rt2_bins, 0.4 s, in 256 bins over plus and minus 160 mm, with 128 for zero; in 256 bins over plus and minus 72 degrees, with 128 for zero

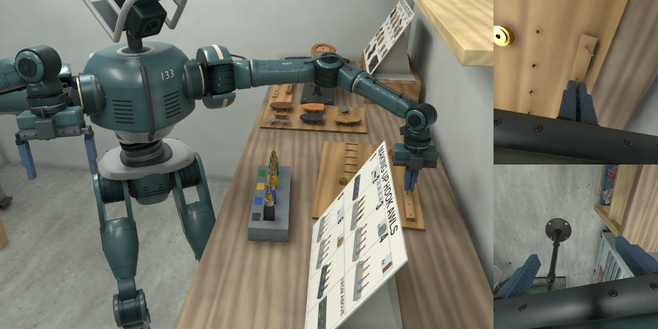R 428 -217 1115, 14 0 -99, 26 97 4, 110. L 418 651 873, 0 0 -100, 50 87 0, 3. Base. Camera 1310 -141 1565, -83 29 -48, 34 94 -2

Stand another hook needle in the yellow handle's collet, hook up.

0 128 128 128 128 128 128 0 128 128 156 128 128 128 255 128 128 128
